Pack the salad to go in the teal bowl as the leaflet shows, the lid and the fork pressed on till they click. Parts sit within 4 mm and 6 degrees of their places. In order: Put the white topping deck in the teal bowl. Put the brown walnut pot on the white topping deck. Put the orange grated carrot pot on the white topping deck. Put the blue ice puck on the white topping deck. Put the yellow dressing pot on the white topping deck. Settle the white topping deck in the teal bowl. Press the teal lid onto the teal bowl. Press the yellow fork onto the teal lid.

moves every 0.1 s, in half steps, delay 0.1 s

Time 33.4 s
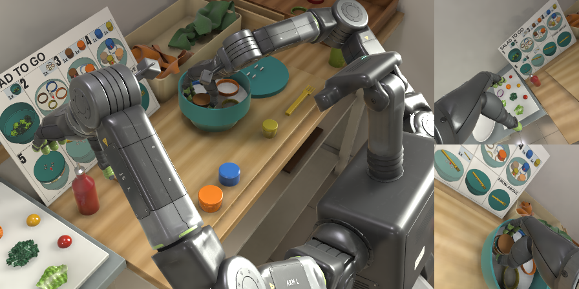C546 R496718500502600501423501564054t516512625i524580626m506581626r490542558l478541552e582676525 L449658396501600500580499440096t515512623i521394624m504394625r487393622l472396602e506656330

Rr500500504l501498504
Rr500501503
Ri499500500r500500502l501499503
R503490500
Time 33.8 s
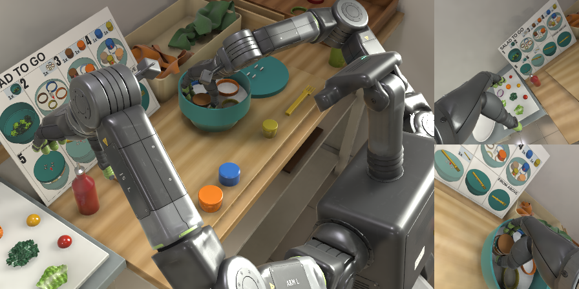C546 R496718500502600501423501564059t515510625i524584626m506584625r490542563l479539557e582676525 L449658396501600500580499440096t515512623i521394624m504394625r487393622l472396602e506656330

R503478500l500500502
R503458497r500499501
R502440491l500500502
R505442467r500499501
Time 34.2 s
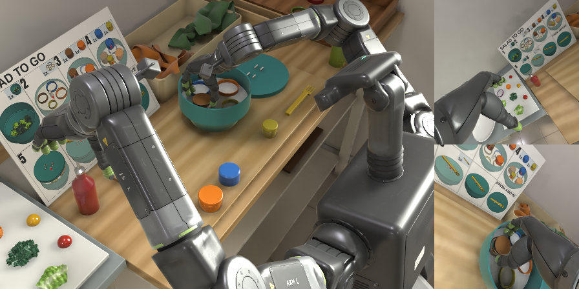C546 R496712500502600501423501564059t515510625i523584626m506584625r490541565l478539559e583674524 L449658396501600499580499440096t515512623i521394624m504394625r487393622l472396602e506656330

R507464429
R510486402t500494500i500506500m500506500e469468459
R512494387t500491500i500509500m500509500
R513496386500498500500
